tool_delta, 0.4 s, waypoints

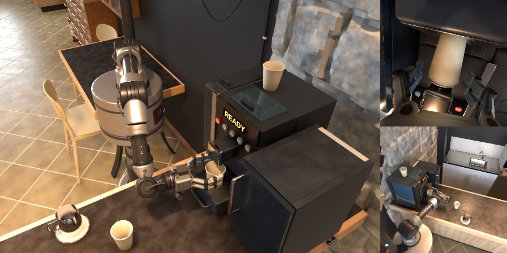R 84 839 784, 95 0 31, -31 0 95, 100. Camera 1027, 0 63 78, 100 1 0

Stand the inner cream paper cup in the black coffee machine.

R495501437501500500500
